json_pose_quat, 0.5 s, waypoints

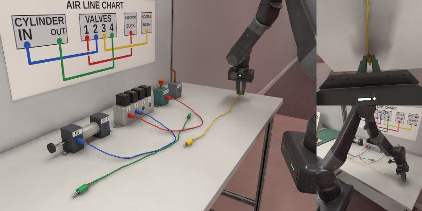R 295 -484 36, -10 -33 -94, 95 -30 0, 13. Camera 424 852 419, 19 -92 -33, -98 -20 0
{"arm": {"position": [0.295, -0.484, 0.036], "rotation": [0.104, 0.795, 0.581, -0.140], "gripper": 0.013}}

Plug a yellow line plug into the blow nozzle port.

{"arm": {"position": [0.337, -0.471, 0.078], "rotation": [0.127, 0.680, 0.713, -0.119], "gripper": 0.000}}
